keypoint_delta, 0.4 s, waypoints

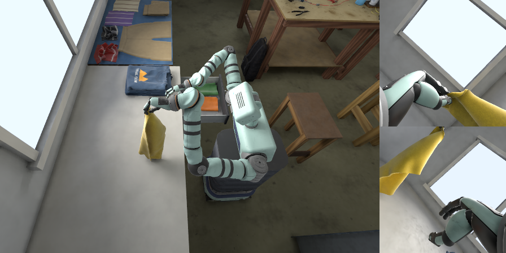R -60 921 788, -54 82 -19, -77 -57 -27, 42, tips 13 12 104, 18 66 105, 4 67 105. L -135 653 479, -57 82 -4, 82 57 6, 0, tips 14 -32 105, 18 -43 106, 3 -40 106. Base. Camera 1932, 5 85 53, 100 -6 0

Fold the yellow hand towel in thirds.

R501499500504503502497498499t500500500i500500500m500500500 L502499500499500501499500501t504464479i497527485m501513492 B500500500
